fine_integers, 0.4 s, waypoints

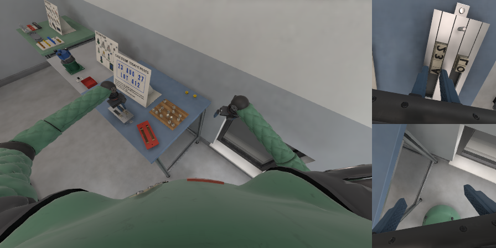R 583 -309 107, 28 8 -96, -18 -98 -13, 110. L 776 418 45, 0 0 -100, -69 72 0, 22. Base. Camera 130 -6 799, 52 -5 -85, -10 -99 0
58334,-30908,10720,-29897,2960,-4110,11000,77606,41765,4539,11687,-29156,-74,2218,0,0,0

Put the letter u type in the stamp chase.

58342,-30885,10728,-29886,2960,-4106,11000,76835,35737,7531,11680,-29159,-58,2218,-1,3,3
